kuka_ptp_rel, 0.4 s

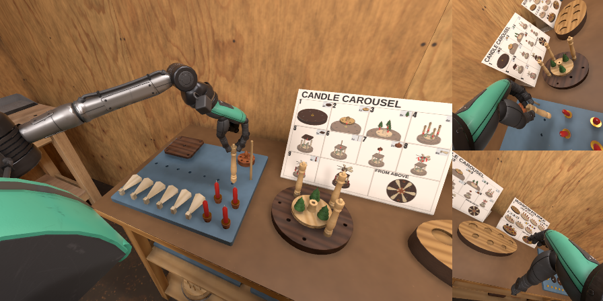R joints 110 113 -75 130 -92 67 -161, 382 -415 332, 25 0 -97, 97 0 25, 96, tips 15 -12 123, 21 106 124, 4 106 125, -13 107 122, -28 104 102. L joints 63 82 -51 110 94 -62 -9, 479 321 193, 0 0 -100, -83 56 0, 10, tips 15 -33 124, 23 -59 125, 6 -59 126, -10 -43 56, -22 -42 51. Torso joints 288. Base. Head 36 32. Camera 108 53 509, 64 50 -58, 59 -80 -5

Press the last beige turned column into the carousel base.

L: PTP_REL {A1 1.61, A2 -14.11, A3 -1.76, A4 5.70, A5 -14.85, A6 -4.38, A7 17.03}
L: GRIP(0.0)
